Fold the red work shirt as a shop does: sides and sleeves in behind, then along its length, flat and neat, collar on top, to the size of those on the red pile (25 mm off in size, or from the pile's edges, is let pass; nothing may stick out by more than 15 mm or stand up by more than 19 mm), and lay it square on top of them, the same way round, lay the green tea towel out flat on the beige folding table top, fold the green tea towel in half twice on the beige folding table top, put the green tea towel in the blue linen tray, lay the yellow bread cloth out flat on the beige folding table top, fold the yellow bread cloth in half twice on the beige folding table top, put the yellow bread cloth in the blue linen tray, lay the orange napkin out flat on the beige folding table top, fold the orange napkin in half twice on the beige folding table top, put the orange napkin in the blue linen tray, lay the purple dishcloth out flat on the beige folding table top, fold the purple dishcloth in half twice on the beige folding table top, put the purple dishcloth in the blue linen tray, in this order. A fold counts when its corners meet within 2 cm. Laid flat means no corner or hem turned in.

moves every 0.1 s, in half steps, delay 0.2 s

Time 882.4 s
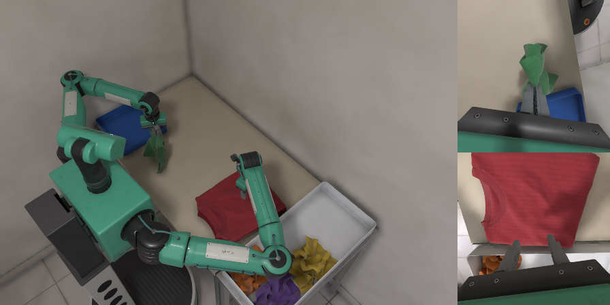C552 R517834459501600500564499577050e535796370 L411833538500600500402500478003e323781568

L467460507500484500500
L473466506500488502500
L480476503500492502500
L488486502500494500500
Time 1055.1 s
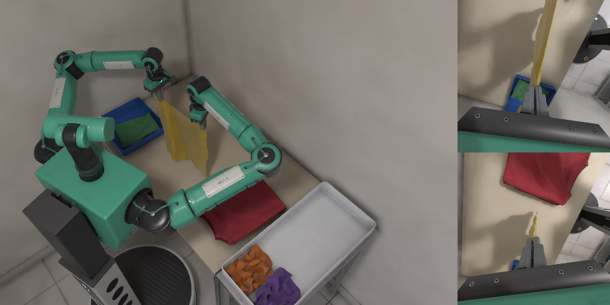C552 R468787506501600501465501406002e528746437 L420787548500600501435501424002e328750561

R436500444500492500500 L452502458500506502500
R438500444498492500500 L452502458500506500500
R440502446498492502500 L454502460498506500500
R445506449500492502500 L457506464498506500500e467500494
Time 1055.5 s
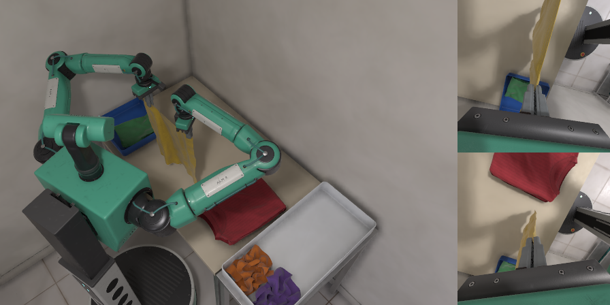C552 R456787496501600501470501405002e527745438 L411788540500600501431500427002e322751560

R456516460500492500500 L468518472500506500500
R470528470500492500500 L477528481500506500500
R486542486 L493540493
R502550498 L506550503
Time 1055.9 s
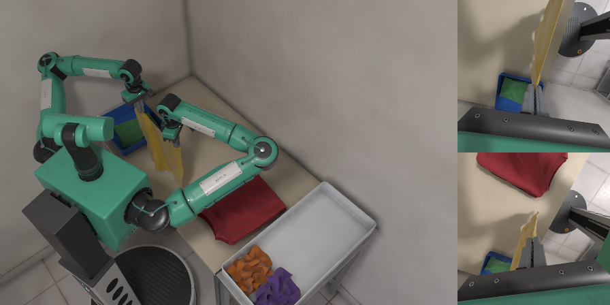C552 R444790485501600500476501403002e525743441 L402791533501600500428501431002e314752559

R520558511498502500500 L520560513
R531562522500506500500 L529564522
R538564527500508500500 L536562529500502500500
R540562529500510500500 L539560531
